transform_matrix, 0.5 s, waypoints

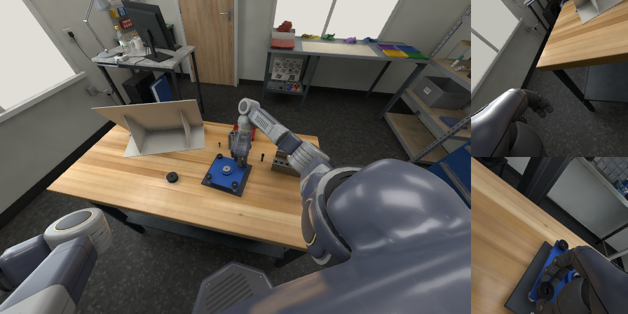R 476 -296 866, 0 0 -100, -69 72 0, 21, tips 15 27 124, 24 62 125, 6 63 125, -9 40 63, -21 40 57. L 411 471 944, 0 0 -100, -100 -1 0, 73, tips 15 -3 125, 24 -91 126, 6 -91 126, -10 -40 66, -21 -39 60. Base. Head -30 50. Camera 102 -39 1437, 56 -32 -76, -50 -87 0
right matrix: -0.721 -0.693 -0.004 0.476 -0.693 0.721 0.000 -0.296 0.003 0.002 -1.000 0.866; gripper: 0.021; thumb: 0.015 0.027 0.124; index: 0.024 0.062 0.125; middle: 0.006 0.063 0.125; ring: -0.009 0.040 0.063; little: -0.021 0.040 0.057
left matrix: 0.007 -1.000 -0.001 0.411 -1.000 -0.007 0.000 0.471 0.000 0.001 -1.000 0.944; gripper: 0.073; thumb: 0.015 -0.003 0.125; index: 0.024 -0.091 0.126; middle: 0.006 -0.091 0.126; ring: -0.010 -0.040 0.066; little: -0.021 -0.039 0.060
base: 0.000 0.000 0.000
head: -0.518 0.866

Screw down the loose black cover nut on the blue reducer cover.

right matrix: -0.992 0.129 -0.001 0.476 0.129 0.992 0.000 -0.295 0.001 0.000 -1.000 0.865; gripper: 0.006; thumb: 0.016 0.038 0.122; index: 0.023 0.054 0.123; middle: 0.006 0.057 0.123; ring: -0.010 0.040 0.058; little: -0.021 0.040 0.053
left matrix: 0.008 -1.000 0.000 0.410 -1.000 -0.008 -0.001 0.471 0.001 0.000 -1.000 0.944; thumb: 0.015 -0.002 0.125; ring: -0.010 -0.041 0.066
